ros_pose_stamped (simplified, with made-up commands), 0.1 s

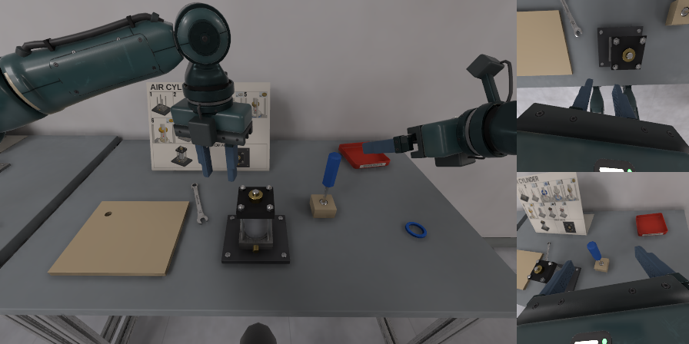R 483 -257 280, 77 28 -57, 34 -94 0, 110. L 432 68 251, 0 0 -100, -26 -97 0, 36. Base. Head 0 38. Camera 116 0 495, 79 0 -62, 0 -100 0
right_pose: {position: {x: 0.4834, y: -0.2574, z: 0.2797}, orientation: {x: -0.873, y: -0.153, z: -0.456, w: 0.078}}
right_gripper: {position: 0.1100}
left_pose: {position: {x: 0.4321, y: 0.0682, z: 0.2507}, orientation: {x: -0.991, y: 0.132, z: 0.001, w: 0.001}}
left_gripper: {position: 0.0363}
base: {forward: 0.0000, left: 0.0000, turn_left: 0.000}
head: {pan: 0.000, tilt: 0.663}

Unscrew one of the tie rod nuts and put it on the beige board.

right_pose: {position: {x: 0.4834, y: -0.2573, z: 0.2796}, orientation: {x: -0.873, y: -0.153, z: -0.456, w: 0.078}}
left_pose: {position: {x: 0.4371, y: 0.0522, z: 0.2407}, orientation: {x: -0.941, y: 0.339, z: 0.001, w: 0.001}}
left_gripper: {position: 0.0283}
base: {forward: -0.0002, left: 0.0001, turn_left: 0.000}
head: {pan: 0.002, tilt: 0.661}
